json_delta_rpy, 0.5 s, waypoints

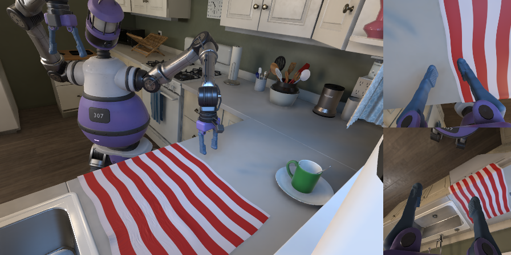R 373 49 1305, 0 0 -100, 0 100 0, 100. L 399 591 995, 8 12 -99, 73 -68 -2, 44. Camera 1100 587 1471, -87 -9 -49, -14 99 7

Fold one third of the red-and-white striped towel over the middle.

{"right": {"position": {"x": 0.1, "y": 0.0, "z": 0.1}}, "left": {"position": {"x": -3.1, "y": -49.3, "z": -4.7}, "rotation": {"roll": -7.1, "pitch": 4.8, "yaw": -2.5}}}
